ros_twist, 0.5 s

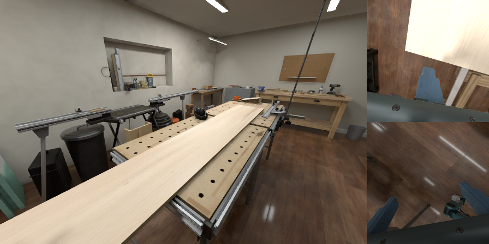R 283 -442 187, 20 -19 -96, -93 -36 -12, 110. L 213 584 87, 4 17 -99, -47 -87 -17, 0. Base. Head 11 20. Camera 121 18 457, 92 18 -35, 19 -98 0

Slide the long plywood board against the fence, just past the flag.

right_twist: {linear: {x: 0.000, y: 0.000, z: 0.000}, angular: {x: 0.00, y: 0.00, z: 0.00}}
right_gripper: {position: 0.110}
left_twist: {linear: {x: -0.038, y: 0.006, z: -0.087}, angular: {x: 0.00, y: 0.00, z: 0.00}}
left_gripper: {position: 0.000}
cmd_vel: {linear: {x: 0.000, y: 0.000}, angular: {z: 0.000}}
head: {pan: 0.00, tilt: 0.00}
